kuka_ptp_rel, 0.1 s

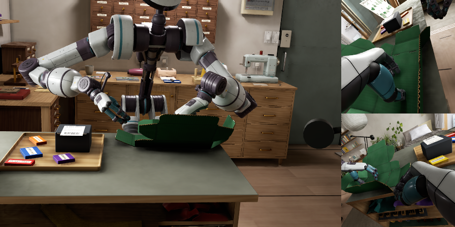R joints -4 63 5 140 30 -30 95, 519 -226 914, 28 78 -56, 94 -34 0, 0, tips 20 54 152, 29 64 155, 5 61 152. L joints 74 25 -44 98 65 -79 -22, 724 -19 883, 0 0 -100, -31 95 0, 55, tips 22 -20 153, 30 -96 154, 6 -96 155. Torso joints 435. Base. Camera 2173 -510 1361, -93 27 -24, 27 96 6

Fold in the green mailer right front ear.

R: PTP_REL {A1 2.25, A2 -1.53, A3 -2.93, A4 -0.05, A5 -2.44, A6 -1.22, A7 0.71}
L: GRIP(55.6)
